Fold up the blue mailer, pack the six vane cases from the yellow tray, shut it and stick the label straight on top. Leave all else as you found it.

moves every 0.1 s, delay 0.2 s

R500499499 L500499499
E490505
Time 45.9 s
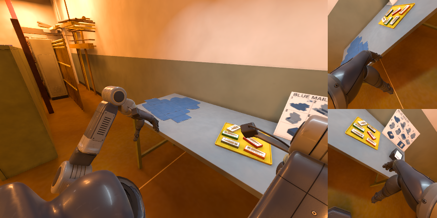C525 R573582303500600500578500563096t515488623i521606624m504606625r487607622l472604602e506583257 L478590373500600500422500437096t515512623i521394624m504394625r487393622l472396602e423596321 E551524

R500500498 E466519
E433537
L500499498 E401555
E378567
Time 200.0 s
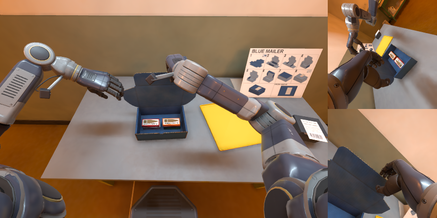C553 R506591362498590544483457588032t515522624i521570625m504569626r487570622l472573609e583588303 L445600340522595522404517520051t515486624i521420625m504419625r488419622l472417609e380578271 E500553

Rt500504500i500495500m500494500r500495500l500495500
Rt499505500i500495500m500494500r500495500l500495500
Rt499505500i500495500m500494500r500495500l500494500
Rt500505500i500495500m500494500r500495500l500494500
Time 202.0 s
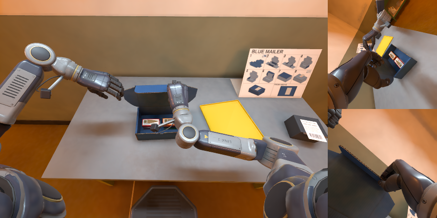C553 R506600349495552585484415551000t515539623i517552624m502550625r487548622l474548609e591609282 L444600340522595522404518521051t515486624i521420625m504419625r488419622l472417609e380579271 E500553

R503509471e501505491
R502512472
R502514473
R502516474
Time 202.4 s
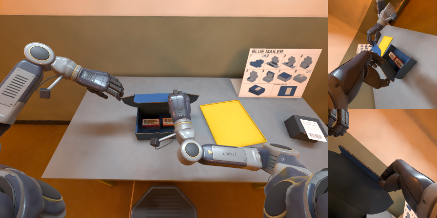C553 R507603336495552585484415551000t515539623i517551624m503550625r487548622l473548609e592610278 L444600340522595522404518521051t515486624i521420625m504419625r488419622l472417609e380578271 E500553

R502514478
R501501495496501500500
R501487513492501500500
R500481522490500500500t504532483i503486494m502491496r501497499
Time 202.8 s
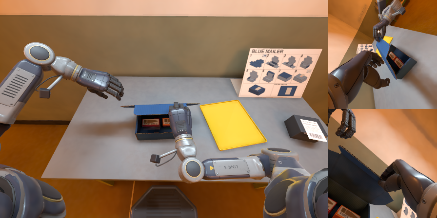C553 R508608327495553585484416552000t515539623i517551624m503550625r487548622l473548609e592612276 L444600340522595522404518521051t515486624i521420625m504419625r488419622l472417609e380578271 E500553

R500481524490500500500e489502508
R500482525489500500500e486499515
R498484525489500500500
R498490515t502533482i496485492m500493496
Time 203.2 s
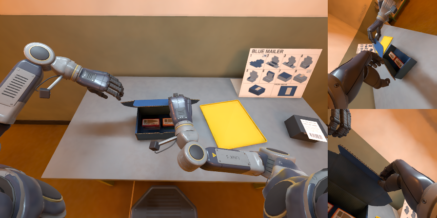C553 R507600336496565576484424563000t517539624i524551624m504550625r487548622l473548609e588613279 L444600340522595522404518521051t515486624i521420625m504419625r488419622l472417609e380578271 E500553

R498496504498499500500
hold
Ri502487494m501491496r501495498
hold
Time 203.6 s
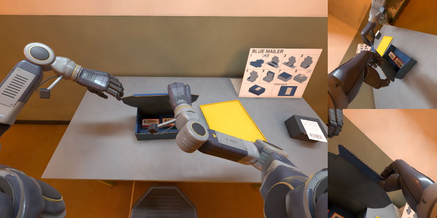C553 R507597342496571570484430570000t515539623i517552624m503550625r487548622l473548609e585612282 L444600339522595522404518521051t515486624i521420625m504419625r488419622l472417609e380578271 E500553

hold
L501500499
L502500499
hold
hold
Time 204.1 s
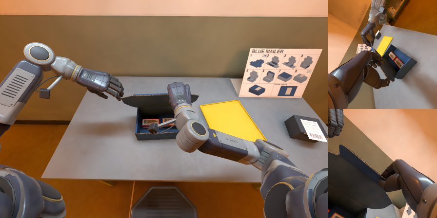C553 R507597342496571571483430569000t515540623i517552624m503550625r487548623l473548609e585612282 L444600340522595522404518521051t515486624i521420625m504419625r488419622l472417609e380579271 E500553

hold
Rt501517493i502492497m501495498r501498499 L502501502505511503500
Rt501500500i500499500m500499500r500499500 L503502506510522505500
Rt500499500i500501500m500501500r500502500l500502500 L503503508512526506500e510491523
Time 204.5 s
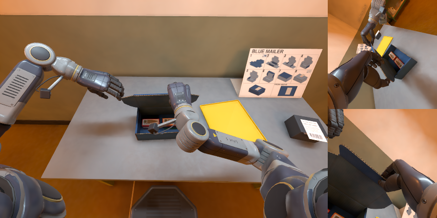C553 R507597342496571571483430569000t515539623i517552624m503551626r487549623l473548609e585612283 L445600340522595523405515527051t515486624i521420625m504419625r488419622l472417609e381578273 E500553

R502498498499500500500t500498500i499503500m500503500r500503500l500503500 L503503508513526507500e510489522
R502492495491500500500t500498500i499504500m500504500r500504500l499504500 L503503507513526507500e510490520
R502485493482500499500t500493500i500509501m500512500r500513501l499512500 L503503506512526506500e511491520
R503481492478494497500t500484501i501517501m500519500r500520500l498521501 L502503507511525506500e511491518
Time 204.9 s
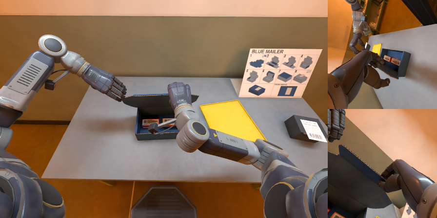C553 R507596341496575566484434573003t515536624i516555624m503553626r487551623l473550609e584611284 L446602344524592532423498564051t515486624i521420625m504419625r488419622l472417609e385575282 E500553

R505480494477487496500t500478501i502520501m501521500r500523500l499525501 L502503507511523506500e510491516
R509481497478480495500t500484500i503517500r501514499 L502501504507515504500
R511483499481475494500i503510500m501510500r500509499l501513499 L502500500503506502500
R514486501485471495500t500497500r500506499
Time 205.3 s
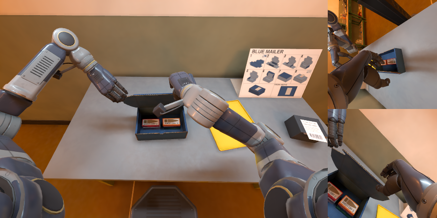C553 R509589338493593537466463586044t515516625i518576625m503575626r487575623l471576610e582601295 L447603347529589536448483583051t515486624i521420625m504419625r488419622l472417609e389571288 E500553

R517490502488470496500
R522494504494469497500i501501500 L500499499
R525499505499467497500
R529504505503467498500
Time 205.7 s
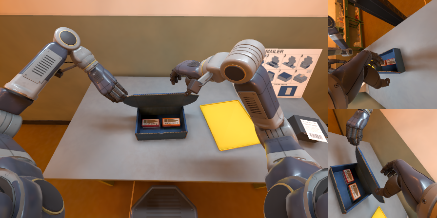C553 R516585339489598516428481567052t515513625i520580625m504580626r487581622l472583609e590596294 L447603347528589537449481584051t515486624i521420625m504419625r488419622l472417609e389571288 E500553

R531507504506468498500
R532508504507468498500
R531509505508468499500
R528510506509468499500
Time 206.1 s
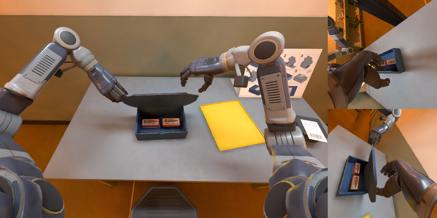C553 R529587341484597517405481523052t515513625i521581625m504580626r487581622l472583609e594598289 L447603347528589537449481584051t515486624i521420625m504419625r488419622l472417609e388571288 E500553

R525510506509468498500e505489504
R520510506510469496500e512478505
R516511507511470496500e516471505
R511512507512470496500e514468507
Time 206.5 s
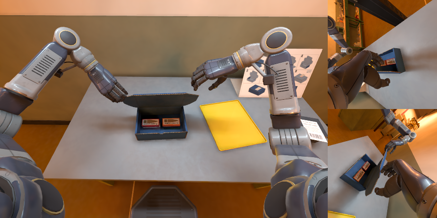C553 R540592344478595521405483474052t515513625i521581625m504580626r487581622l472583609e597594289 L447603347528589537449481584051t515486624i521420625m504419625r488419622l472417609e388571288 E500553

R506513507513470495500e508470509
R501514507514470494500e502472511
R498515508514471494500e499473512
R497515508514471495500e496477512
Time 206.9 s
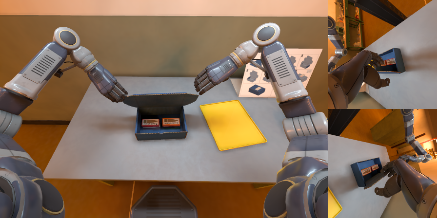C553 R543597348473592527426499433052t515513625i521581625m504580626r487581622l472583609e601581292 L447603347528589537449481584051t515486624i521420625m504419625r488419622l472417609e388571288 E500553

R497514508514472495500e493482512
R498509505510481496500e494488509
R500503501504492498500e497495504
hold
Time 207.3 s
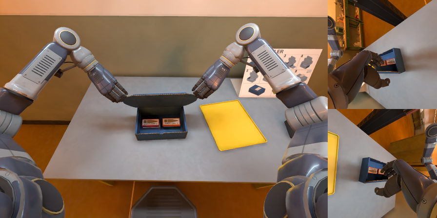C553 R542603352468589533457518412052t515513625i521581625m504580626r487581622l472583609e600573297 L447603347528589537449481584051t515486624i521420625m504419625r488419622l472417609e388571288 E500553

R500499498
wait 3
R499499499
hold
hold
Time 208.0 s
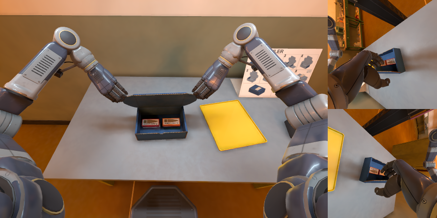C553 R542603352468589533458518411052t515513625i521581625m504580626r487581622l472583609e600573297 L447603347528589537449481584051t515486624i521420625m504419625r488419622l472417609e388571288 E500553

hold
R497512498504501501500t500506500i500495500m500494500r500495500l500494500 L504512499504500500500t500495500i500505500m500505500r500505500l500504500
R493524498507501501500 L508524500507500500500
R491527502506500500500i500495500m500494500r500495500l500495500 L509527504505500500500i500505500m500505500r500505500l500504500
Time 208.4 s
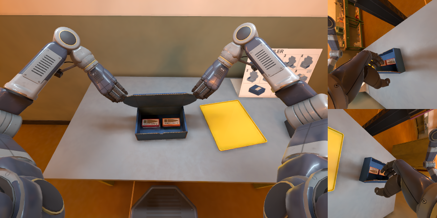C553 R541605352468588535458520412050t515514625i521580625m504579626r487580622l472581609e600574296 L447605347528588539449480583050t515486624i521421625m504420625r488420622l472418610e388573287 E500553

R492524507t500504500i500495500m500494500r500494500l500494500e494508503 L507524509t500496500i500505500m500505500r500505500l500504500e507508505
R494517507t500504500i500495500m500494500r500494500 L505517508i500505500m500505500r500505500l500504500
R496509504t500504500i500495500m500494500r500494500l500495500 L504509504t499497500i500505500m500505500r500505500l500504500
R498503500t500505500i500495500m500494500r500494500l500495500 L502503500t499496500i500505500m500505500r500505500l500504500
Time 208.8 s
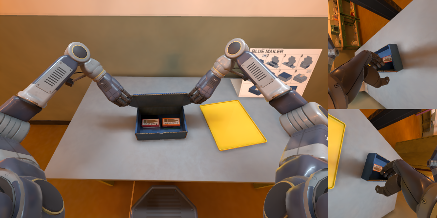C553 R537615355468586540458525413036t515521625i521573625m504571626r487572622l472573609e599579296 L450616351528586542449476583037t516480624i521428625m504428625r488427622l473423609e390577288 E500553

R500500498t499505500i500495500m500494500r500494500l500495500 Li500505500m500505500r500505500l500504500
Rt499505500i500495500m500494500r500494500l500495500 Lt500496500i500505500m500505500r500505500l500504500
Rt500506500i500495500m500494500r500494500l500495500 Lt500496500i500505500m500505500r500505500l500504500
Rt500506500i500495500m500494500r500494500l500495500 Lt500496500i500505500m500505500r500505500l500505500
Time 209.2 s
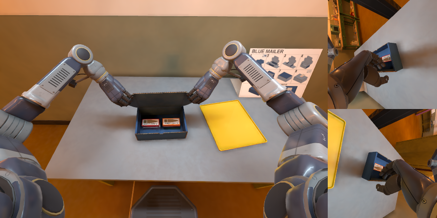C553 R537616355468586540458525413024t515526625i521566625m504563626r487565622l472568609e598580296 L451617351528586542449476582027t515476624i521434625m504434625r488433622l473428609e390578288 E500553

Rt500506500i500495500m500494500r500494500l501495500 Lt500496500i500505500m500505500r500505500l500505500
Rt500506500i500495500m500494500r500494499l501495500 Lt500496500i500505500m500505500r500505500l500505500
Rt500500499i500495500m500493499r500499499l500495500 Lt500495500i500505500m500505500r500505500l500506500
R500500498500501500500i500495500 L500500498501499500500t500495500i500505500m500505500r500505500l500506500
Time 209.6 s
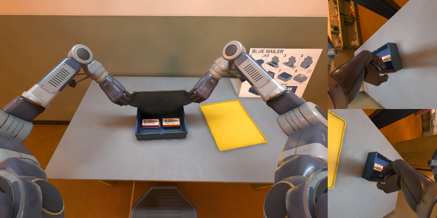C553 R537616355468586540458525413012t515531625i521560626m504556626r487559622l472562609e598580296 L451617351528586542449476582016t515472624i521440625m504440625r488439622l473434610e390578288 E500553

R499501495500504501500i500494500l500501500 L501501495501496499500t501500500i500505500m500505500r500505500l500506500
R497504485500513504500i500494500m500499500 L505504485500487496500t500501500i500506500m500505500r500500499l500506500
R494506475499522507500t500503500i500497500l501499500 L510507476500478494500t500498500i500504500r500501499l500503500
R489506473499526508500t501513497i500496498m500497499r500499500l500499500e517527465 L514506475500474492500t501485497i500505498m500501499r500502499e487523465
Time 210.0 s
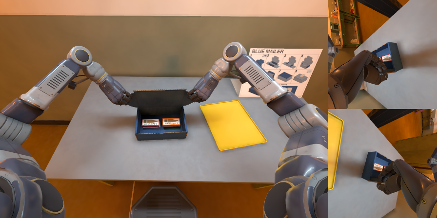C553 R536618352470585543449523417009t514529624i521554626m504551625r487559621l472561609e601583292 L452618348526585546441477577011t515472625i521446626m504446626r487443622l473441610e388581283 E500553

R484505477500527508500t502521494i499493496m501495497r501498500e511525468 L517505480500473492500t503473492i499508495m500503497r500502500l499503499
R483503484500527508500t503527491i499491495m501494497r501497499l500498499e506523472 L518503486500473492500t504467487i499511494m500505496r501503499
R484502489499527508500t502525490i499492496m501493496e502521476 L517502490500473491500r501503499
R485501492499527508500i500492496m500492496r500498499e499520479 L516501493501474492500t501476490i499512494m500507497l500501500
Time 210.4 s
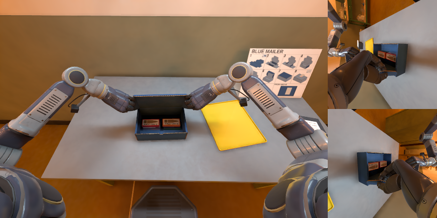C553 R531620344480582553418515445000t516535623i520548623m504550625r488557621l473559609e606594278 L458620341515582555413485547000t516463623i521451624m504448624r488445621l473444609e384590270 E500553

R486501493500527508500t501523491i500489495m500490495e497520481 L515501494501474492500t501478491i498513494
R486502494501526508500t501522491e495520482 L515502495501473492500
R486504493503525508500 L514504495504475492500t501477490l500501500e512526483
R490512488510518507500 L510511490511482494500e517536465
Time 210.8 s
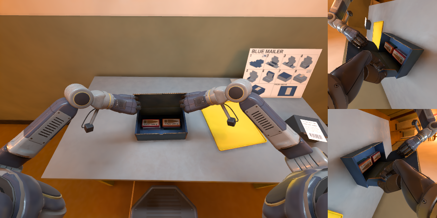C553 R525620342493581559402504482000t516536623i523548623m502549625r488555620l473558608e605603269 L464621339501581559400496508000t515463623i517451624m503449624r488447620l473445609e385597262 E500553

R495519483517511505500 L506518484518489497500e521539444
R499522482521505503500 L503520483522495499500e520529435
R500522485522501501500e493510438 L502521485522499500500i502514493l500501500e512511440
R500517489516500500500e504495462 L501516489516500501500e504499461
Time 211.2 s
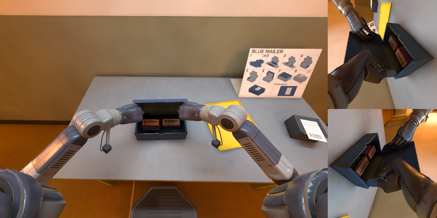C553 R523626337498564576400496501000t516536623i523548623m502549625r488555620l473558608e598617246 L467627334494565576401503489000t515463623i517451624m503449624r488447620l473446609e393612240 E500553

R500510495
Rt500515495i497493497m503493496l500501501 L501502498501501500500i497512494m501505497
Rt500516494i497492496m503492496 L501501499
Rt500519493i497490496
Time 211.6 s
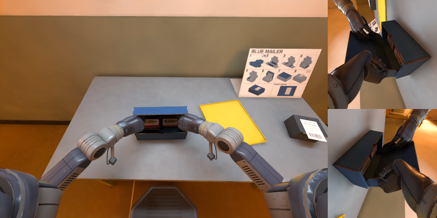C553 R522630334498553585400496500000t516536623i523548623m503549625r488555620l473558609e599616236 L467630332494553585401504490000t516463623i523451624m504449624r488447620l473447609e394612230 E500553

Rt501523490i497489494l500499500
R501502499t500515495i498493497m500495497
R501501498t500502499i501499499m500499499l500500499
R501500497t502498500i504501500m500501500r500501500l500502500
